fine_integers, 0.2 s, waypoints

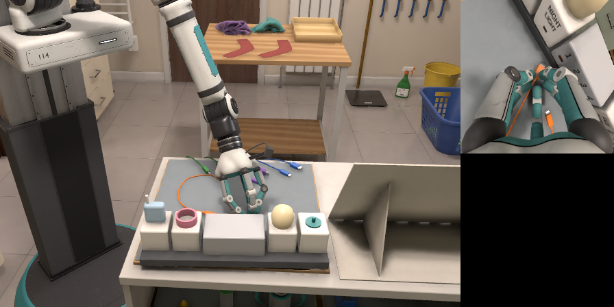R 718 158 893, 61 -20 -77, -51 -84 -20, 19, tips 0 -17 147, 17 -5 146, 11 14 146, -11 15 147, -17 -6 147. Base. Camera 1299 -414 1560, -64 56 -53, 67 75 0
71822,15812,89272,-28101,9005,-10761,1947,0,-1733,14677,1655,-513,14649,1068,1419,14647,-1084,1453,14659,-1724,-582,14698,0,0,0

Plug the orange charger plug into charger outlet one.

73430,15198,90283,-28024,8754,-10971,3227,0,-2552,14677,2469,-768,14647,1528,2032,14646,-1488,2061,14658,-2437,-786,14696,3,4,1
